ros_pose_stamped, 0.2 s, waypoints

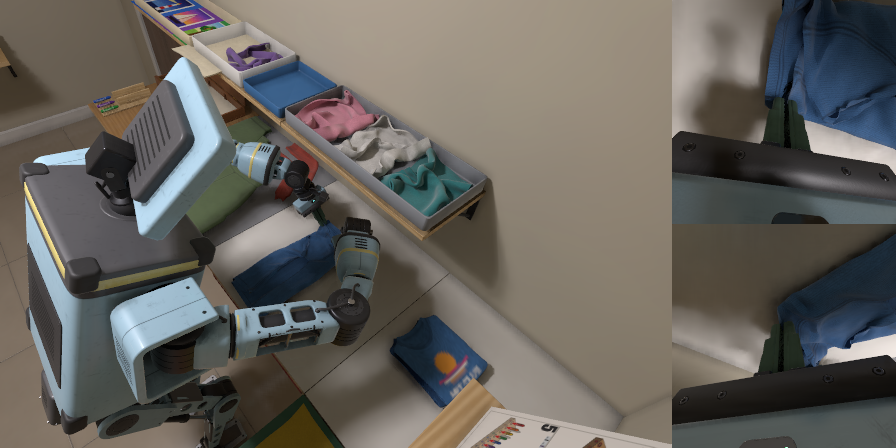R 623 -99 816, 19 37 -91, -94 32 -7, 2. L 630 35 820, 21 -37 -90, -97 0 -22, 3. Base. Camera 66 -659 1831, 44 49 -75, 77 -64 3
right_pose: {position: {x: 0.6230, y: -0.0993, z: 0.8156}, orientation: {x: -0.576, y: 0.789, z: 0.094, w: 0.192}}
right_gripper: {position: 0.0025}
left_pose: {position: {x: 0.6298, y: 0.0352, z: 0.8201}, orientation: {x: 0.674, y: -0.706, z: 0.211, w: 0.056}}
left_gripper: {position: 0.0030}
base: {forward: 0.0000, left: 0.0000, turn_left: 0.000}

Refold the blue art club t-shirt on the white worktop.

right_pose: {position: {x: 0.6055, y: -0.0993, z: 0.8279}, orientation: {x: -0.593, y: 0.772, z: 0.072, w: 0.219}}
right_gripper: {position: 0.0011}
left_pose: {position: {x: 0.6083, y: 0.0358, z: 0.8334}, orientation: {x: 0.668, y: -0.706, z: 0.232, w: 0.035}}
left_gripper: {position: 0.0013}
